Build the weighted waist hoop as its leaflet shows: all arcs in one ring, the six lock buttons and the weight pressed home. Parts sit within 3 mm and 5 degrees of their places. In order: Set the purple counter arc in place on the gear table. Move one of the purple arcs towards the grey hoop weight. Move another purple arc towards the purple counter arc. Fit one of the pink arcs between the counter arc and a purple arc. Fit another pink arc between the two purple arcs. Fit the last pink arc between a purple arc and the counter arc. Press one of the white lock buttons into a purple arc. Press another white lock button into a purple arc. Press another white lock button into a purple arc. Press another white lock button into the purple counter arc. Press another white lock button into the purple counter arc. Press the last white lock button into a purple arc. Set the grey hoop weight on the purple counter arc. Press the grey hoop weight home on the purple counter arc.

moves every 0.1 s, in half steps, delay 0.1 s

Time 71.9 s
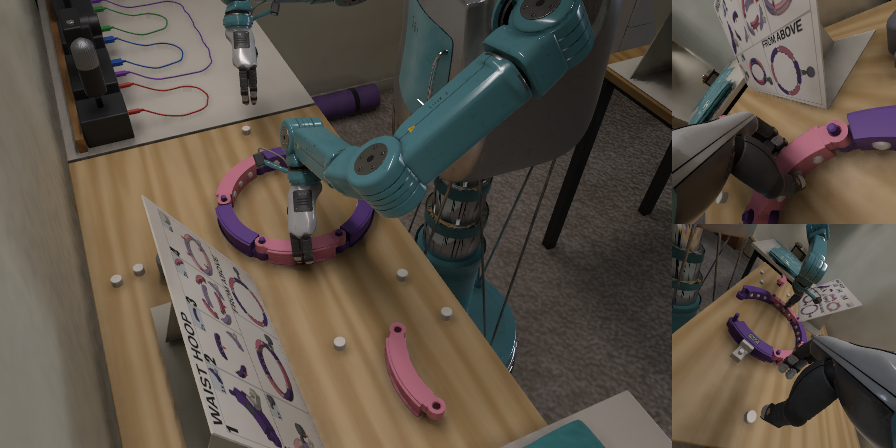C545 R451692554500600502510502400052t515513625i521580625m504581626e508652608 L483716452502600505493495600030t516481625i521434626m503436626e518643419

Lt500502500i500497500m500497500
Lt500505500i500493500m500493500
L502500499t499506500i500489500m500488500
Lt499503500
Lt499499500m501494500
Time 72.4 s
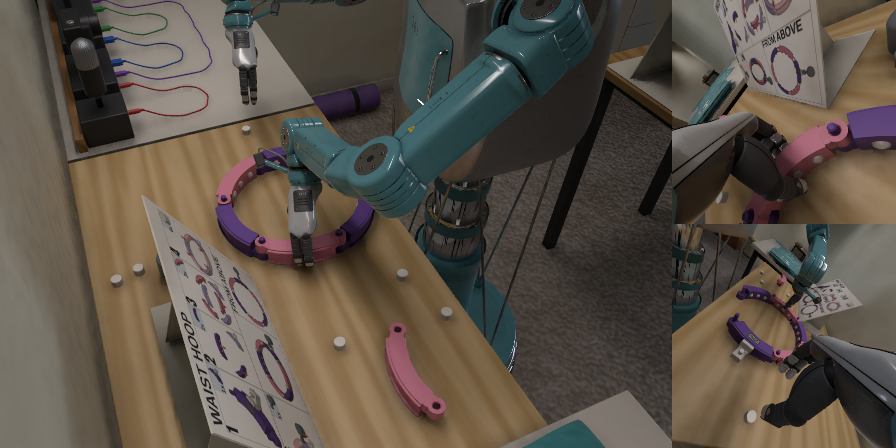C545 R451692554500600502510502400052t515513625i521580625m504581626e508652608 L483716452502600505493495600046t516486625i521425626m503426626e518643419

Li500499500
hold
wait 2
L500478500
L501454497500502500500
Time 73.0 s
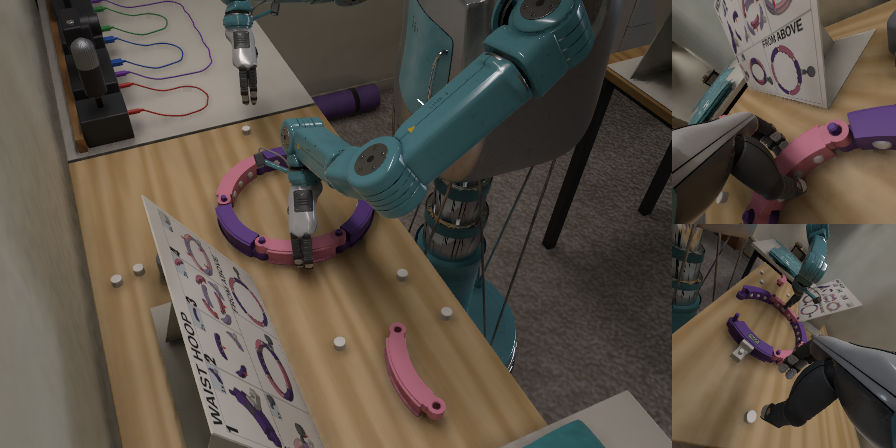C545 R451692554500600502510502400052t515513625i521580625m504581626e508652608 L484716452502600505493495600047t515484625i521422626m504423626e518643419

L507432489500506500500
L513426477498514501500
L524448456498524501500e515462438
L535480440497532499500e529466429
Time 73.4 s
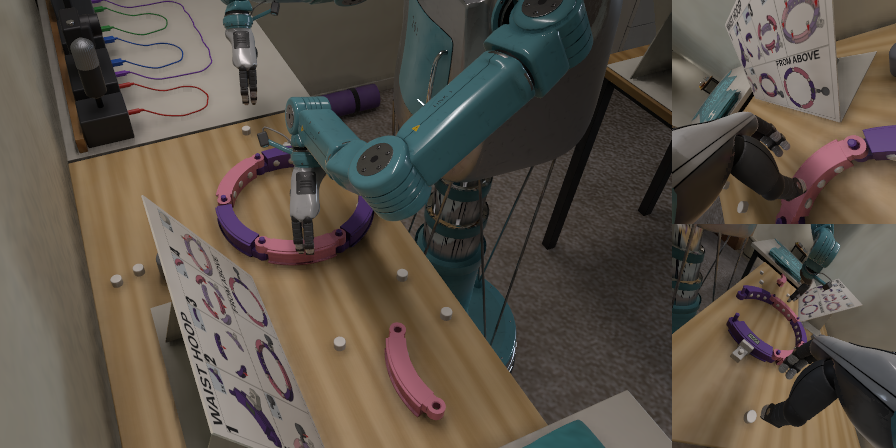C545 R451692554500600502510502400052t515513625i521580625m504581626e508652608 L485702448501600505501495600047t515484625i521422626m504423626e518638413

L541498434499534498500e543472427
L542502436500534500500e550472429
L539502434498536501500
L541502434498536501500
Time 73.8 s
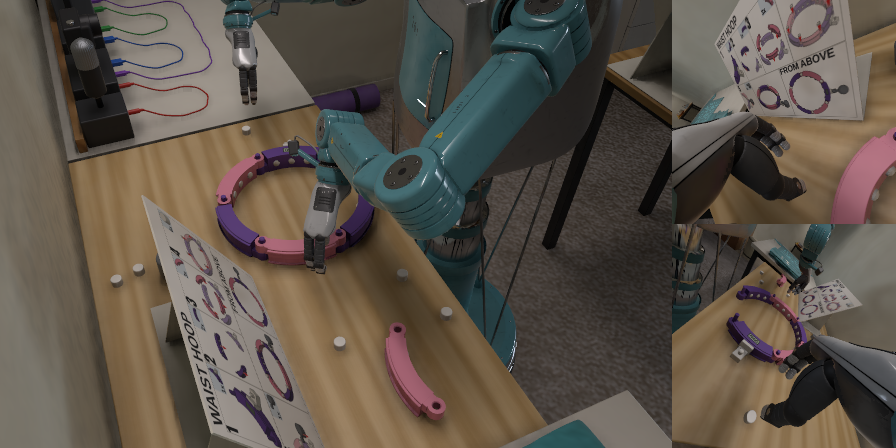C545 R451692554500600502510502400052t515513625i521580625m504581626e508652608 L494701435502600503526496597047t515484625i521422626m504423626e526631398

L543500433498536501500
L544500435501536502500
L544502437501536502500e583460445
L544500437498534501500e589458450
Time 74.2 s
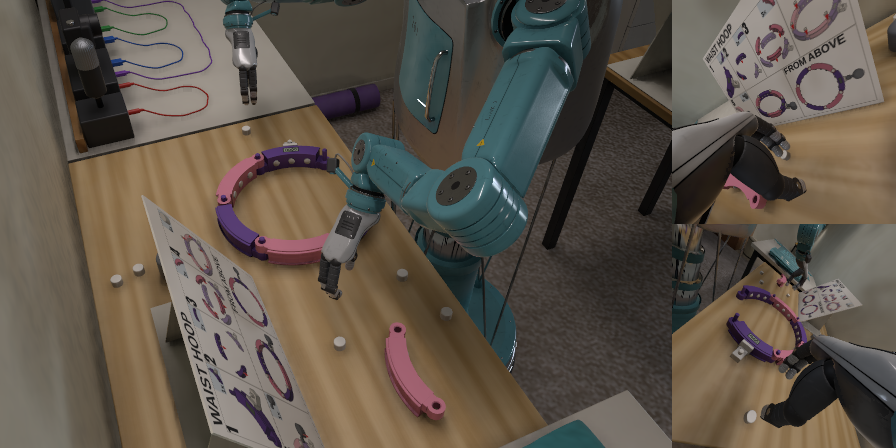C545 R451692554500600502510502400052t515513625i521580625m504581626e508652608 L502701421502600502550497586047t515484625i521422626m504423626e541624384

L544500437498534501500e598458457
L544500437501536502500e609456466
L544500437501536502500e618460476
L542498436501536502500e622462487
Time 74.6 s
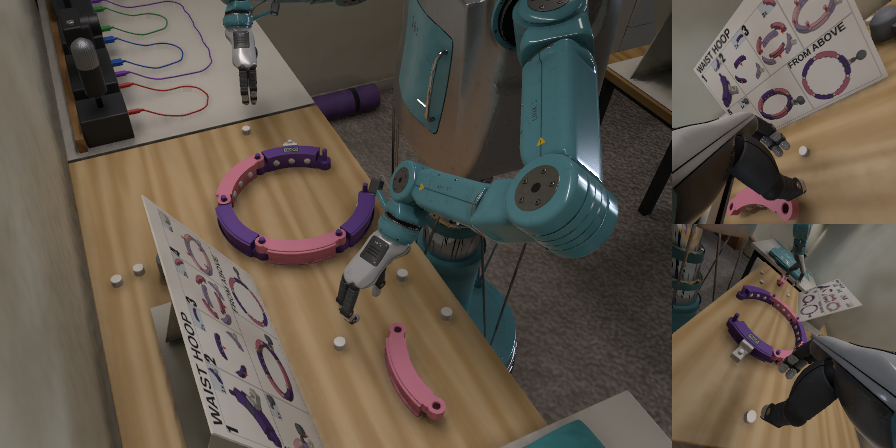C545 R451692554500600502510502400052t515513625i521580625m504581626e508652608 L512701408502600501571498570047t515484625i521422626m504423626e562615375

L542498436501536502500e617460497
L539498434501534502500
L542500436501534502500
L540504436501534502500
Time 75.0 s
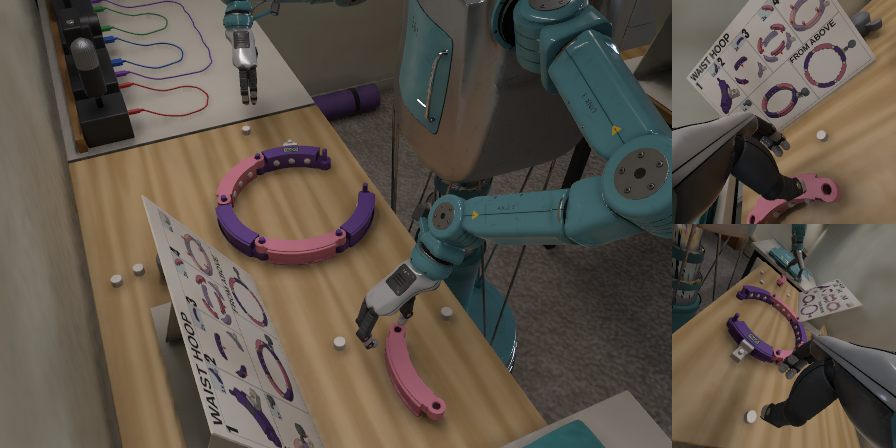C545 R451692554500600502510502400052t515513625i521580625m504581626e508652608 L520701394501600501587499550047t515484625i521422626m504423626e586607374

L532514450501528502500
L520524466501520502500
L511528484
L505524496500502500500
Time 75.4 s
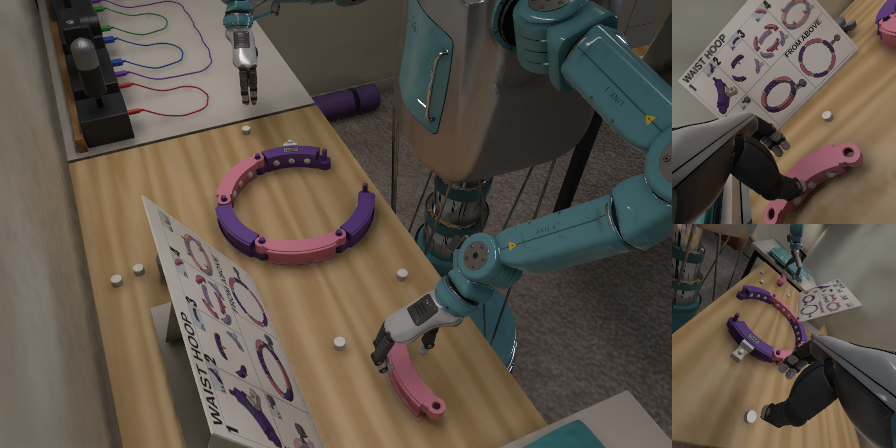C545 R451692554500600502510502400052t515513625i521580625m504581626e508652608 L526704385500600501594500533047t515484625i521422626m504423626e597603376

L503514501
hold
L500500500
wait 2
L500514500
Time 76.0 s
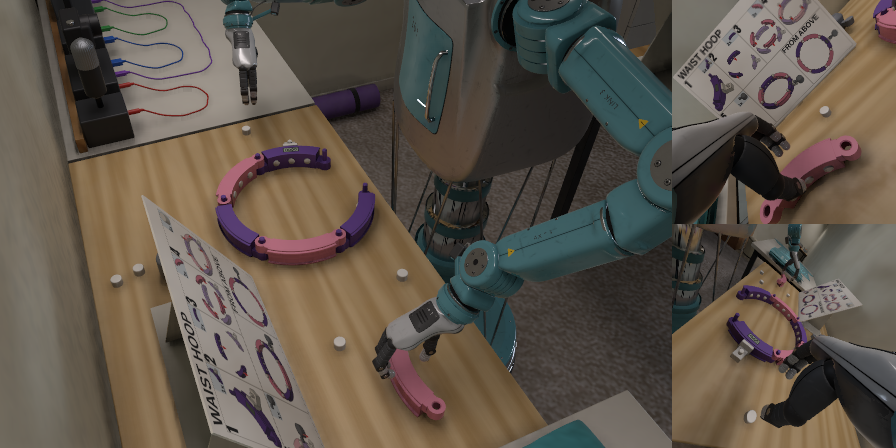C545 R451692554500600502510502400052t515513625i521580625m504581626e508652608 L527707384500600501594500533047t515484625i521422626m504423626e595604376

L501528502
L501536502
L501536502
L501528502
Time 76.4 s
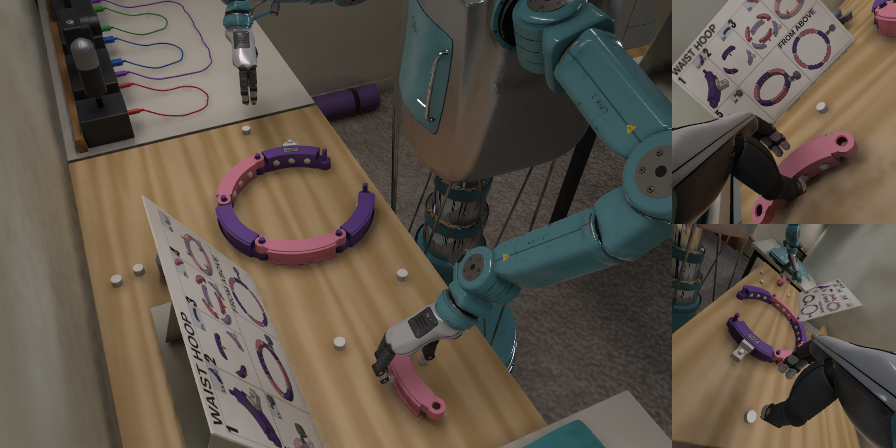C545 R451692554500600502510502400052t515513625i521580625m504581626e508652608 L527711385500600501594500533047t515484625i521422626m504423626e591606375

L500518500
hold
hold
hold
